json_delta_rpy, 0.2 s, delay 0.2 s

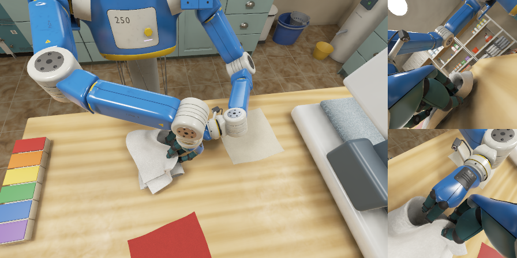R 573 58 956, 0 -59 -81, 0 81 -59, 4, tips 17 25 124, 21 44 123, 4 45 124. L 513 50 937, 0 -64 -76, 0 76 -64, 4, tips 19 -31 125, 22 -51 126, 4 -49 125. Base. Camera 818 16 1532, -49 18 -85, 24 97 7

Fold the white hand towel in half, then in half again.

{"right": {"grip": 0.00}, "left": {"grip": 0.00}}
